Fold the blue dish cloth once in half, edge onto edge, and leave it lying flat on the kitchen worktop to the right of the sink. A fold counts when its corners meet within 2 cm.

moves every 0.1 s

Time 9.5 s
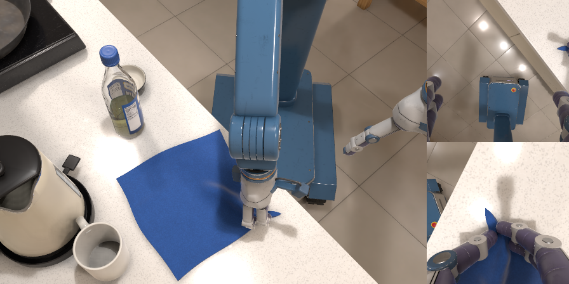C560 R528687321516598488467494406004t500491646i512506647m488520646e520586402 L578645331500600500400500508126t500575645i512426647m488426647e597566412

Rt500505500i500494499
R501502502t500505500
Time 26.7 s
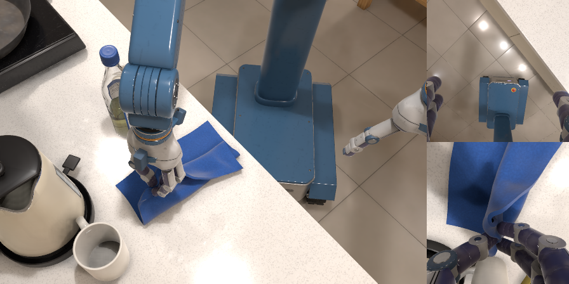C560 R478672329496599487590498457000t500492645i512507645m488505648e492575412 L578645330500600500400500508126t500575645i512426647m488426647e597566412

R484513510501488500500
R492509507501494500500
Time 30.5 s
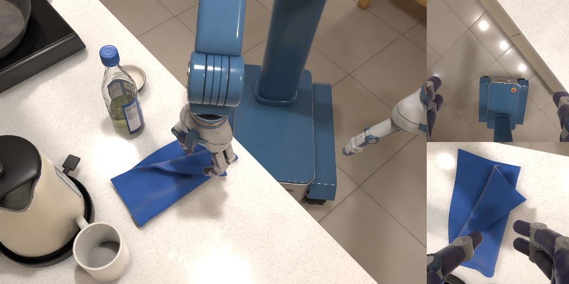C560 R501668340490599505578510439035t500474646i512526647m488526647e510568414 L578645330500600500400501508126t500575645i512426647m488426647e597567412

R541520507504511501500
R529517506503507500500
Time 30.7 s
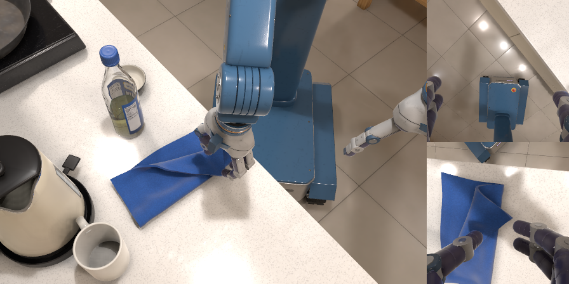C560 R509673342489599508573513433035t500474646i512526647m488526647e518571412 L578645330500600500400500508126t500575645i512426647m488426647e597566413

R515511504502504500500
R505503503
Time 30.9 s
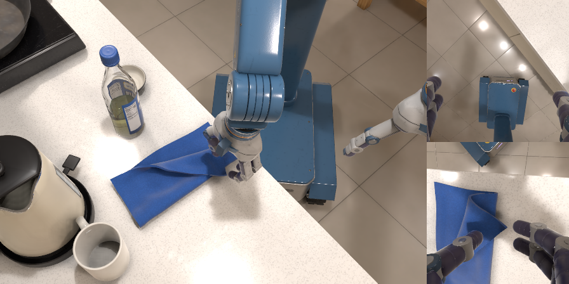C560 R511675342489599510572515432035t500474646i512526647m488526647e521573411 L578645330500600500400500508126t500575645i512426647m488426647e597566413

hold
hold
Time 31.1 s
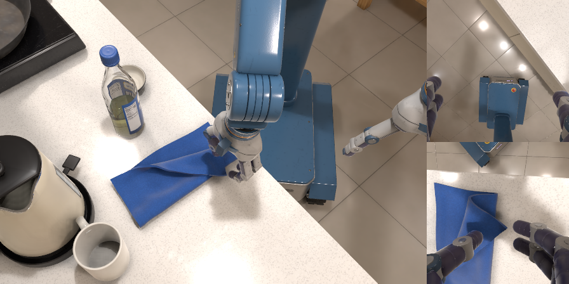C560 R511674342490599510572514432035t500474646i512526647m488526647e521573411 L578645330500600500400500508126t500575645i512426647m488426647e597566413

R499508501503498503500
R497516501506496506500
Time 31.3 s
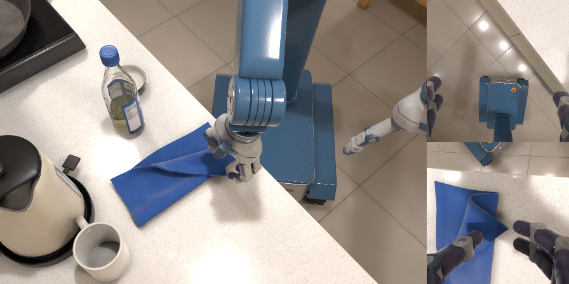C560 R511677342486598513572519433035t500474646i512526647m488526647e521574410 L578645331500600500400500508126t500575645i512426647m488426647e597566413

R497520501507496506500
R498519501505498505500
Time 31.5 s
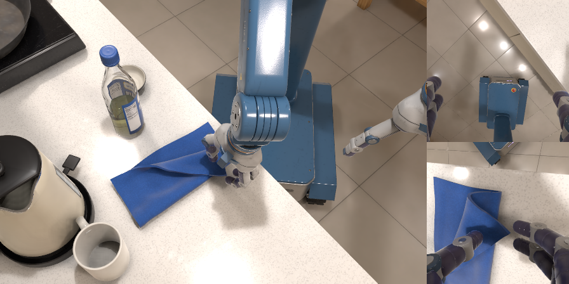C560 R510681342482597517573525436035t500474646i512526647m488526647e522579406 L578645330500600500400500508126t500575645i512426647m488426647e597566413

R499515502502499503500
R500509503
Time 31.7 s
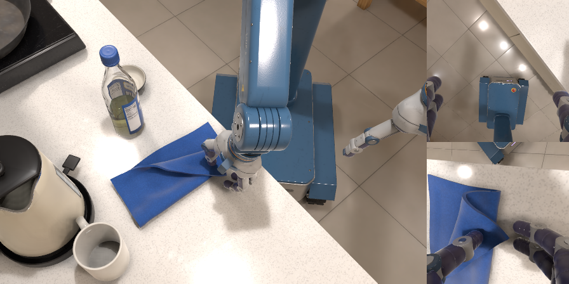C560 R509684342480596518573527437035t500474646i512526647m488526647e522582404 L578645330500600500400500508126t500575645i512426647m488426647e597566413

R501504503
hold
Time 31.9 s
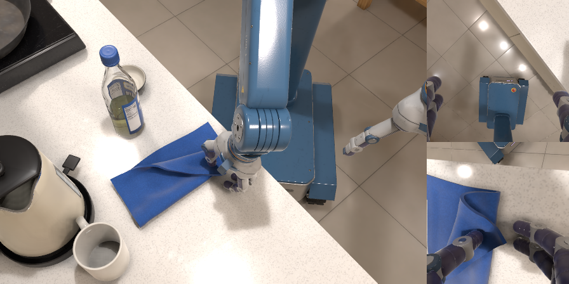C560 R510685342480596518573527437035t500474646i512526647m488526647e522583404 L578645330500600500400500508126t500575645i512426647m488426647e597566413

hold
hold
R500498503501500501500t500506500i500495500m500495500
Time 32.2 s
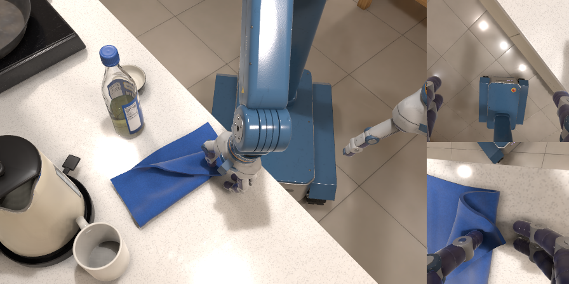C560 R509685342480596518573527437035t500474646i512526647m488526647e522583404 L578645330500600500400500508126t500575645i512426647m488426647e597566413

R498498504501500502500
R498498505t500506500i500495500m500495500
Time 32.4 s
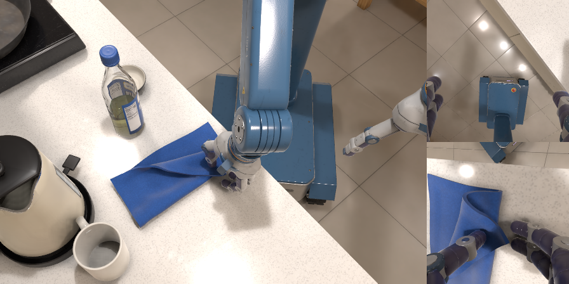C560 R509685342478596519572529437027t500478646i512522647m488522647e522583404 L578645330500600500400500508126t500575645i512426647m488426647e597566413

R498498505t500506500i500495500m500495500
R498497505499500499500t500506500i500495500m500495500
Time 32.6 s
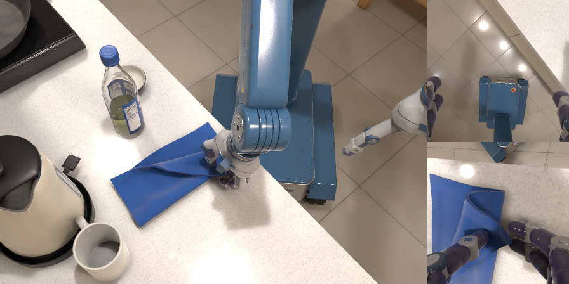C560 R508685343478596519572529437022t500481646i512520647m488520647e522583404 L578645330500600500400500508126t500575645i512426647m488426647e597566413

R498497505497500497500t500506500i500495500m500495500
R498497504496500496500t500506500i500495500m500495500
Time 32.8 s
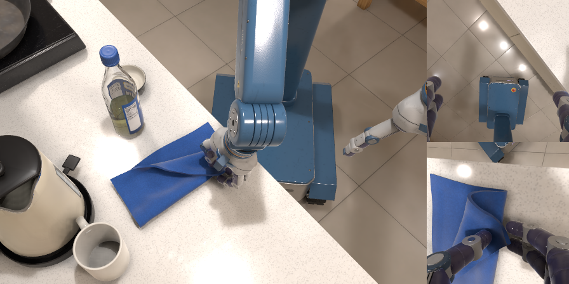C560 R508685343481597516573525436015t500485646i512517647m488517647e522581405 L578645330500600500400500508126t500575645i512426647m488426647e597566413

R498497505496500495500t500506500i500495500m500495500
R498497505495500494500t500506500i500495500m500495500
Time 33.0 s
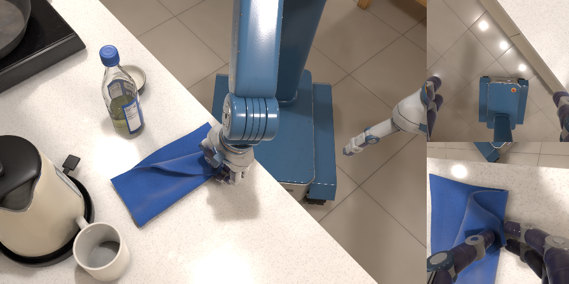C560 R507684344485598513573520435009t500488646i512514647m488514647e520579406 L578645330500600500400500508126t500575645i512426647m488426647e597566412

R497497505494499494500t500506500i500495500m500495500
R497497505494500494500t500506500i500495500m500495500
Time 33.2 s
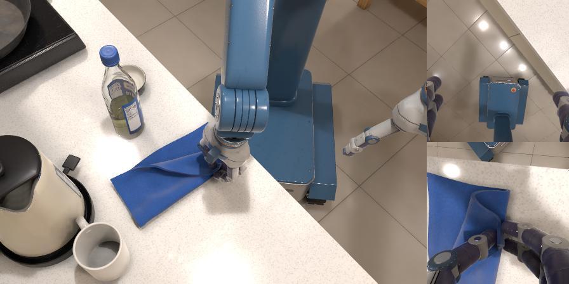C560 R507684344489599509575514435003t500492646i512512647m488512647e518576408 L578645330500600500400500508126t500575645i512426647m488426647e597566412

R498497505495500494500t500506500i500494500m500495500
R499498504496500496500t500506500i500494500m500495500
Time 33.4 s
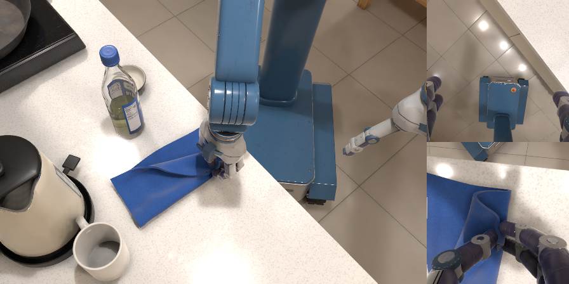C560 R506683345493600506575509434000t500494647i512509647m488510647e516574410 L578645330500600500400500508126t500575645i512426647m488426647e597566412

R499499503498500498500t500505499i500494499m500494499
R500499502499500499500t500503498i500493499m500493499
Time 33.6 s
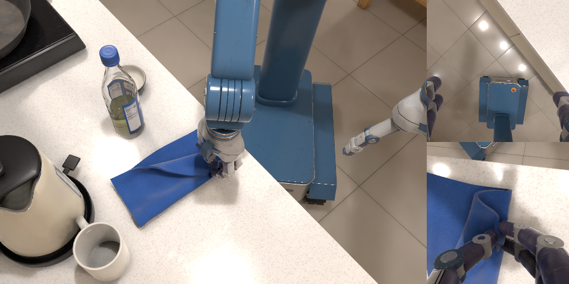C560 R506683345494600504575507434000t500494647i512509648m488509648e515573410 L578645330500600500400500508126t500575645i512426647m488426647e597566412

Rt500503498i500492499m500492499
Ri500492499m500492499
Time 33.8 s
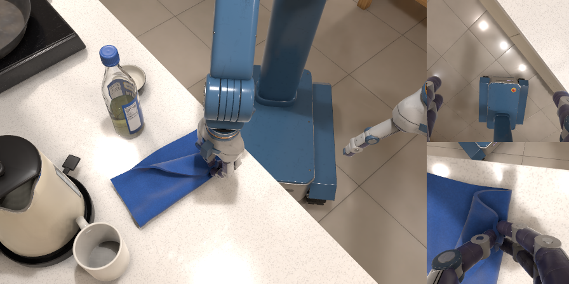C560 R506684345494600504575507434000t500492647i512506648m488507648e515573410 L578645330500600500400500508126t500575645i512426647m488426647e597566413

Rt500509496i500494497m500493497
Rt500522489i500485492m500485492
Rt500533480i500477486m500477486
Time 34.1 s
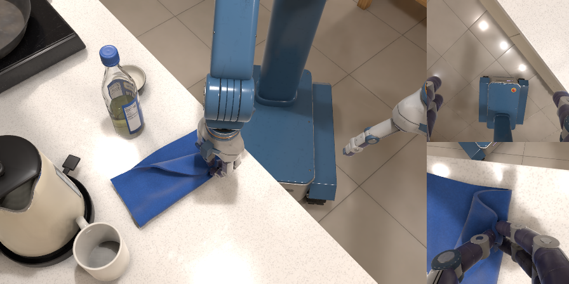C560 R506683345494600504575507434000t500493647i512505648m488506648e515573410 L578645330500600500400500508126t500575645i512426647m488426647e597566413

Rt500535476i500474484m500473484
Rt500534477i500475485
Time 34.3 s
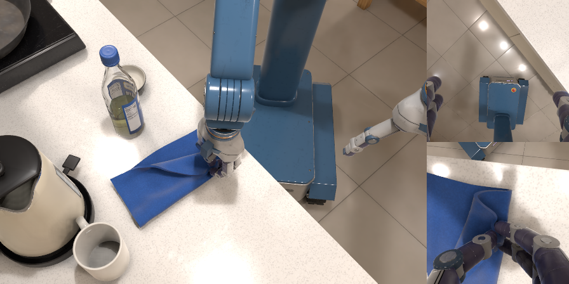C560 R506684345494600504575507434000t500495646i512504647m488506647e515573410 L578645330500600500400500508126t500575645i512426647m488426647e597566413

Rm500474485
R500496501
R499488500500502499500
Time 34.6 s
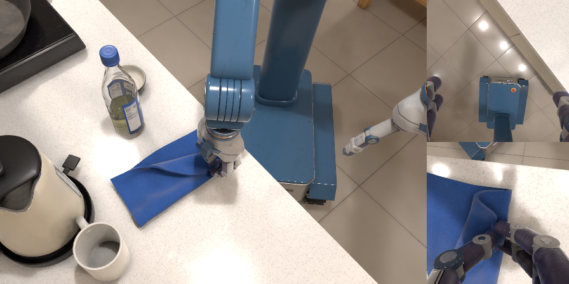C560 R506683345494600504575507434000t500495646i512504647m488506648e515573410 L578645330500600500400500508126t500575645i512426647m488426647e597566413

R498479500499505498500
R496471502498510497500
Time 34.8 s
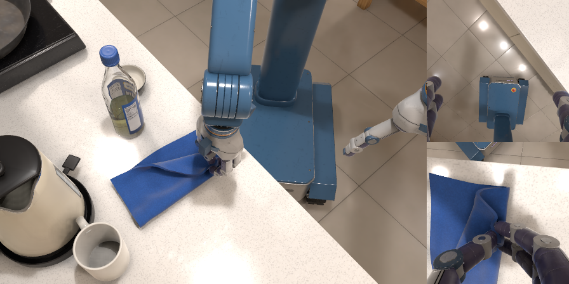C560 R505679344496600504573506432000t500495646i512504647m488506648e514571412 L578645330500600500400500508126t500575645i512426647m488426647e597566413

R494468506497516497500
R493474513495522497500
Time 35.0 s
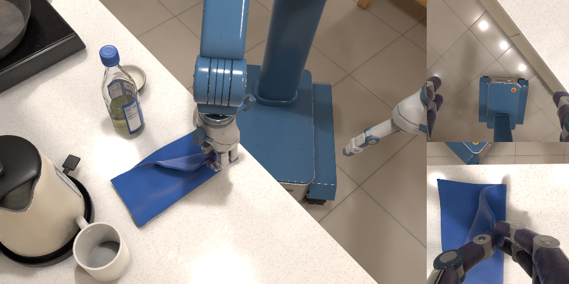C560 R504672345499600502564503423000t500495646i512504647m488506648e511567415 L578645330500600500400500508126t500575645i512426647m488426647e597566412

R493485520495525497500
R494496527495527498500
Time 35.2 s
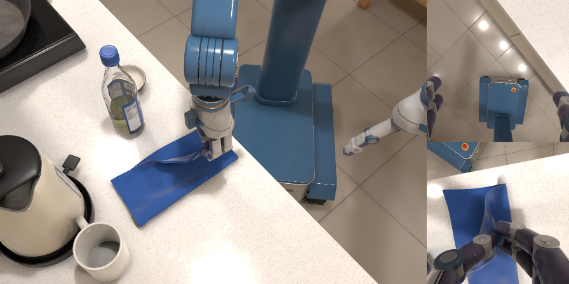C560 R503669348501600498549498413000t500495646i512504647m488506648e509562420 L578645330500600500400500508126t500575645i512426647m488426647e597567412

R495506531496527499500
R496512532497527500500t500532478
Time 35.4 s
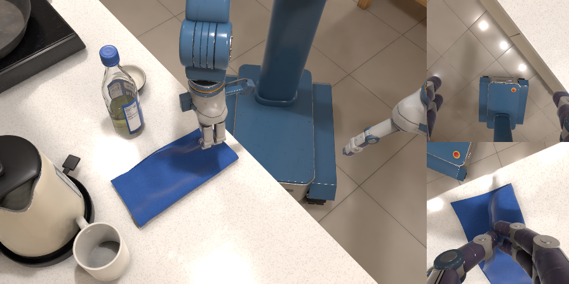C560 R501670355501600494530494405000t500496646i512504647m488506648e507558425 L578645330500600500400500508126t500575645i512426647m488426647e597567412

R497517531499526500500
R498523528502524500500
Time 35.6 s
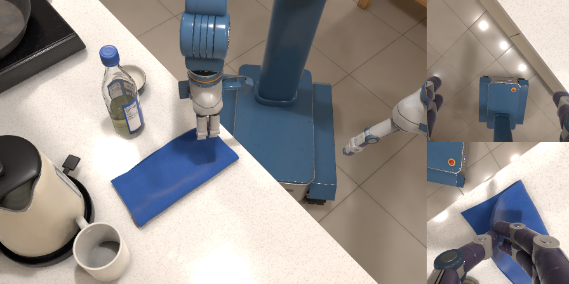C560 R501674361500600493511493401000t500496646i512504647m488506648e506557427 L578645330500600500400500508126t500575645i512426647m488426647e597567412

R499525522504521499500
R499521513505513499500
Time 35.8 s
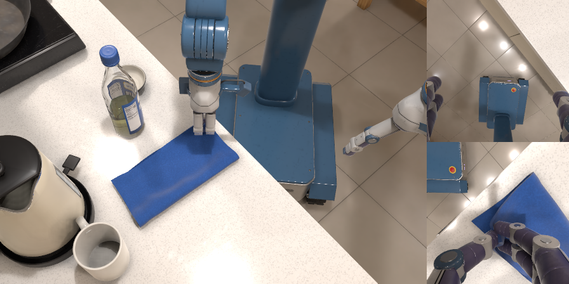C560 R500680365500600496495496400000t500496646i512504646m488506648e504558425 L578645330500600500400500508126t500575645i512426647m488426647e597567412

R500516508505507500500
R500507504
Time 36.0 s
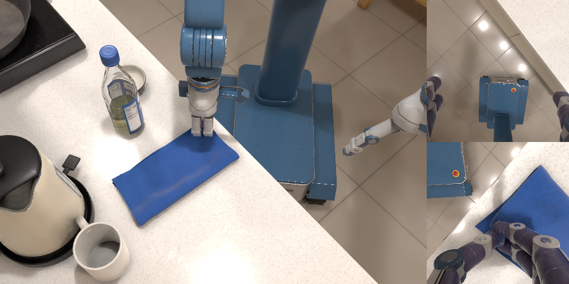C560 R500684367500600500489500401000t500496646i512504646m488506648e504560423 L578645330500600500400500508126t500575645i512426647m488426647e597566413

hold
hold
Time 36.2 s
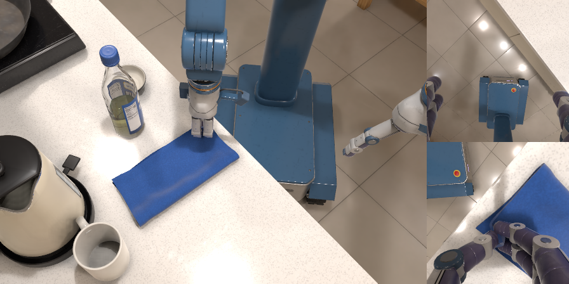C560 R500684367500600500489500401000t500496646i512504646m488506648e504561422 L578645330500600500400500508126t500575645i512426647m488426647e597566413

hold
hold
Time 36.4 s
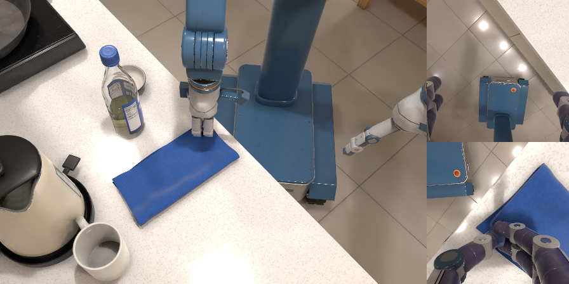C560 R500684367500600500489500401000t500496646i512504646m488506648e504561422 L578645330500600500400500508126t500575645i512426647m488426647e597566413

hold
hold
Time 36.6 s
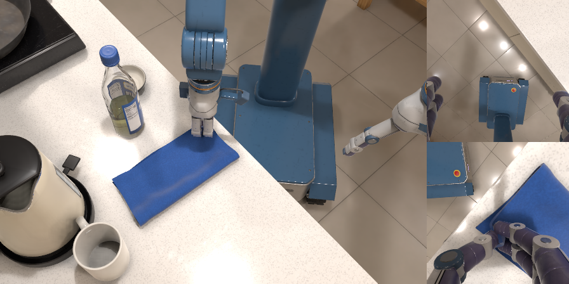C560 R500684367500600500489500401000t500496646i512504646m488506648e504561422 L578645330500600500400500508126t500575645i512426647m488426647e597566413

hold
R499499503
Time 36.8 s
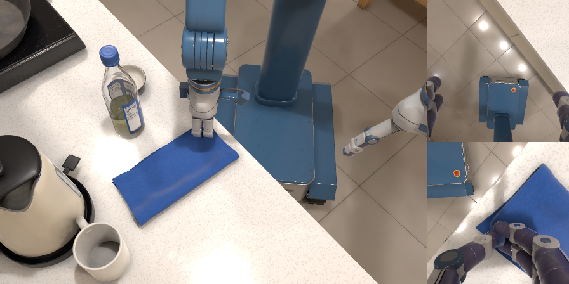C560 R500684367500600500489500401000t500496646i512504646m488506648e504561422 L578645330500600500400500508126t500575645i512426647m488426647e597566413

R500501505t500523484i500484490m500481489
R500502505t500501495i500503497m500500496
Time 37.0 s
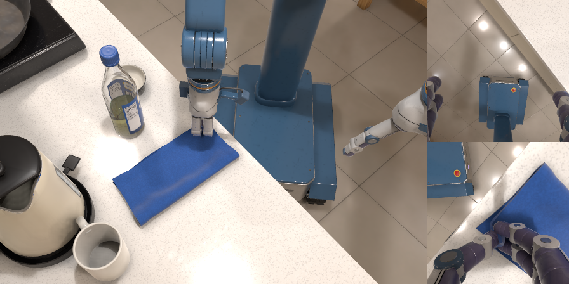C560 R500685368500600500489500401000t500496646i512504646m488506647e504561423 L578645330500600500400500508126t500575645i512426647m488426647e597566412

R500501505t500481499i500519500m500516499
R500500505t500477500i500523501m500520500
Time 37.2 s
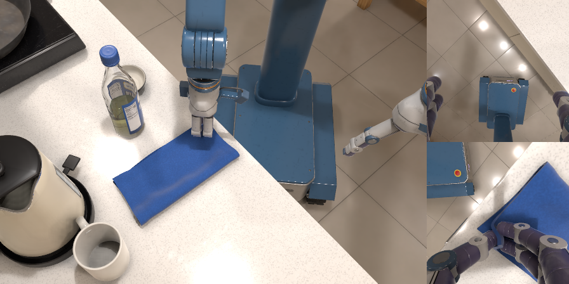C560 R500685369500600500489500401006t500488644i512511645m488512646e504561423 L578645330500600500400500508126t500575645i512426647m488426647e597566412

R500499505t500475501i500524502m500521501
R500499505t500488501i500512501m500511501
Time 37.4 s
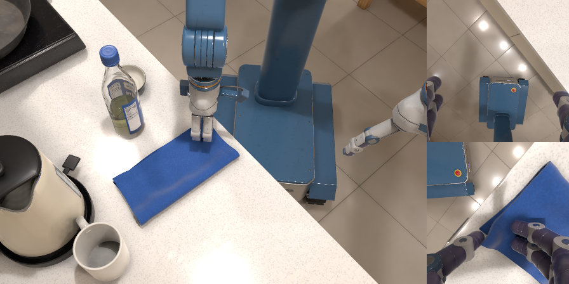C560 R500685369500600500489500401036t500473645i512526647m488526647e504560423 L578645330500600500400500508126t500575645i512426647m488426647e597566412

R500499505t500497500i500503500m500503500
R501499505t500502500
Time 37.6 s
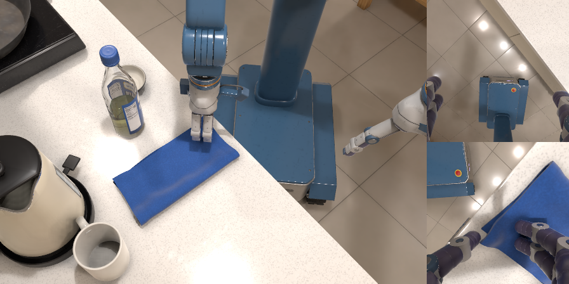C560 R500685370500600500489500401039t500471645i512528647m488527647e504560423 L578645330500600500400500508126t500575645i512426647m488426647e597566412

R501498505t500505499i500496499m500496499
R500491505t500510497i500492498m500491498
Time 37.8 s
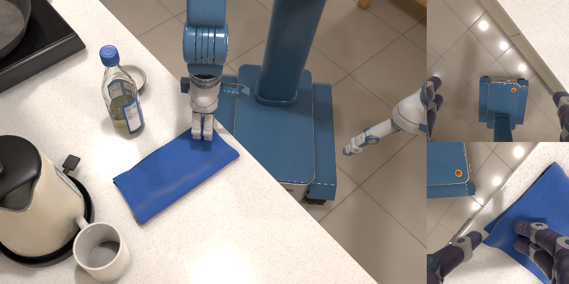C560 R501684371500600500489500401034t500474645i512526646m488525646e504560424 L578645330500600500400500508126t500575645i512426647m488426647e597566412

R500483505t500512497i500490498m500489498
R500469507t500497501i500502501m500502501
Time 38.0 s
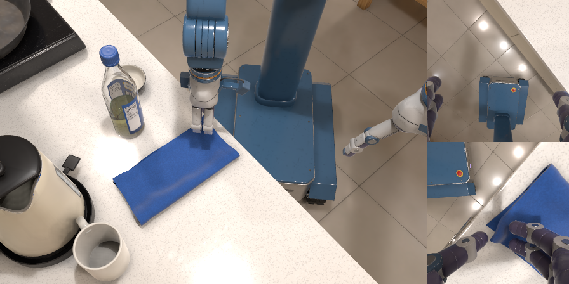C560 R501680372500600500489500401021t500481643i512520645m488519645e504558426 L578645330500600500400500508126t500575645i512426647m488426647e597567412

R501456510t500493502m500506501
R501449513
